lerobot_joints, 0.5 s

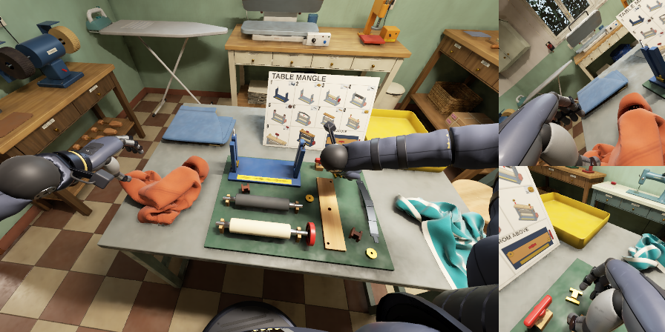R joints 94 57 -127 109 -137 84 -10, 521 -403 70, 43 -2 -90, -7 -100 -1, 25, tips 15 19 124, 15 75 125, 6 44 74, -10 40 66, -22 39 59. L joints 53 71 -57 126 42 -48 45, 536 235 209, 32 -11 -94, -89 31 -34, 66, tips 15 -6 125, 21 -87 125, 4 -87 125, -12 -88 122, -27 -88 109. Torso joints 704. Base. Camera 127 -14 612, 64 -12 -76, -18 -98 0
{"right_j1.pos": 94.3, "right_j2.pos": 57.2, "right_j3.pos": -126.7, "right_j4.pos": 109.4, "right_j5.pos": -137.2, "right_j6.pos": 84.0, "right_j7.pos": -9.9, "right_grip.pos": 26, "right_thumb_x.pos": 15.2, "right_thumb_y.pos": 19.5, "right_thumb_z.pos": 123.9, "right_index_x.pos": 15.0, "right_index_y.pos": 74.5, "right_index_z.pos": 125.3, "right_middle_x.pos": 6.4, "right_middle_y.pos": 43.5, "right_middle_z.pos": 74.1, "right_ring_x.pos": -9.7, "right_ring_y.pos": 40.2, "right_ring_z.pos": 65.8, "right_little_x.pos": -21.6, "right_little_y.pos": 39.3, "right_little_z.pos": 59.5, "left_j1.pos": 52.7, "left_j2.pos": 70.9, "left_j3.pos": -57.5, "left_j4.pos": 125.6, "left_j5.pos": 42.2, "left_j6.pos": -47.7, "left_j7.pos": 45.2, "left_grip.pos": 69, "left_thumb_x.pos": 15.2, "left_thumb_y.pos": -6.3, "left_thumb_z.pos": 124.5, "left_index_x.pos": 21.0, "left_index_y.pos": -87.2, "left_index_z.pos": 125.4, "left_middle_x.pos": 4.1, "left_middle_y.pos": -87.3, "left_middle_z.pos": 125.3, "left_ring_x.pos": -12.4, "left_ring_y.pos": -88.1, "left_ring_z.pos": 121.5, "left_little_x.pos": -27.0, "left_little_y.pos": -88.2, "left_little_z.pos": 109.5, "t1.pos": 704.0, "forward.pos": 0.0, "left.pos": 0.0, "turn_left.pos": 0.0}

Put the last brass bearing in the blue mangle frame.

{"right_j1.pos": 92.3, "right_j2.pos": 58.2, "right_j3.pos": -127.9, "right_j4.pos": 104.5, "right_j5.pos": -138.7, "right_j6.pos": 78.6, "right_j7.pos": -13.5, "right_grip.pos": 26, "right_thumb_x.pos": 15.4, "right_thumb_y.pos": 20.0, "right_thumb_z.pos": 123.9, "right_index_x.pos": 14.9, "right_index_y.pos": 74.5, "right_index_z.pos": 125.2, "right_middle_x.pos": 6.3, "right_middle_y.pos": 44.2, "right_middle_z.pos": 74.0, "right_ring_x.pos": -9.7, "right_ring_y.pos": 40.3, "right_ring_z.pos": 65.1, "right_little_x.pos": -21.5, "right_little_y.pos": 39.3, "right_little_z.pos": 59.5, "left_j1.pos": 52.7, "left_j2.pos": 70.9, "left_j3.pos": -57.5, "left_j4.pos": 125.6, "left_j5.pos": 42.1, "left_j6.pos": -47.7, "left_j7.pos": 45.2, "left_grip.pos": 69, "left_thumb_x.pos": 15.3, "left_thumb_y.pos": -6.4, "left_thumb_z.pos": 124.5, "left_index_x.pos": 20.9, "left_index_y.pos": -87.4, "left_index_z.pos": 125.4, "left_middle_x.pos": 4.1, "left_middle_y.pos": -87.4, "left_middle_z.pos": 125.2, "left_ring_x.pos": -12.4, "left_ring_y.pos": -88.7, "left_ring_z.pos": 121.5, "left_little_x.pos": -27.5, "left_little_y.pos": -90.3, "left_little_z.pos": 108.7, "t1.pos": 703.9, "forward.pos": 0.1, "left.pos": 0.0, "turn_left.pos": 0.0}
